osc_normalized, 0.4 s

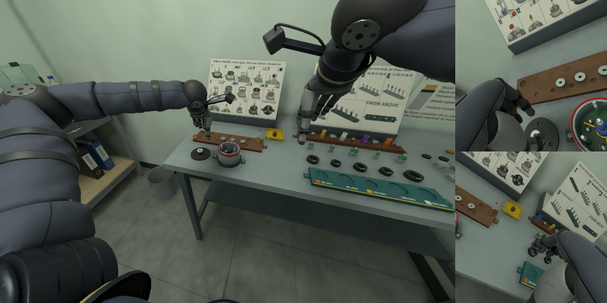R 495 8 270, 0 0 -100, 100 5 0, 96, tips 15 -12 123, 21 106 124, 4 106 125, -13 107 122, -28 104 102. L 577 328 118, 3 -5 -100, -86 -51 0, 16, tips 15 -25 124, 15 -69 125, 6 -43 74, -10 -41 65, -21 -39 59. Camera 128 37 449, 71 33 -62, 42 -91 0

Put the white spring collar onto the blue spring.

[0.000, 0.000, 0.000, 0.000, 0.000, 0.000, -1.00, 0.000, 0.000, 0.000, 0.000, 0.000, 0.000, 0.000, 0.000, 0.000, 0.000, 0.000, 0.000, 0.000, 0.000, 0.000, -0.045, 0.275, -0.318, -0.005, 0.000, 0.000, 0.66, 0.000, 0.000, 0.000, 0.000, 0.000, 0.000, 0.000, 0.000, 0.000, 0.000, 0.007, 0.004, 0.000, 0.000, 0.000]
